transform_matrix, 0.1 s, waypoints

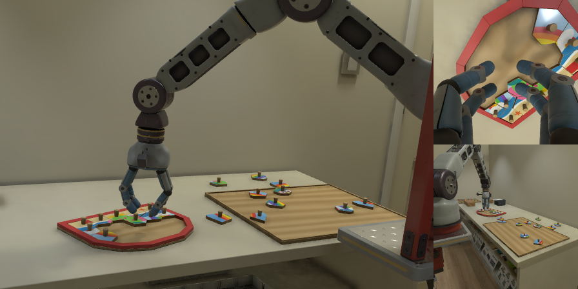R 691 496 69, 0 1 -100, 54 84 1, 29, tips 18 -22 147, 18 23 146, -18 21 147, -18 -22 147. Camera -451 1001 478, 84 -50 -20, -49 -87 9
matrix: -0.842 0.539 0.002 0.691 0.539 0.842 0.007 0.496 0.002 0.007 -1.000 0.069; gripper: 0.029; thumb: 0.018 -0.022 0.147; index: 0.018 0.023 0.146; middle: -0.018 0.021 0.147; ring: -0.018 -0.022 0.147

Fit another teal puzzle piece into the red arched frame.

matrix: -0.878 0.479 0.002 0.691 0.479 0.878 -0.001 0.428 -0.002 0.000 -1.000 0.068; thumb: 0.018 -0.023 0.147; index: 0.018 0.022 0.146; middle: -0.018 0.022 0.147
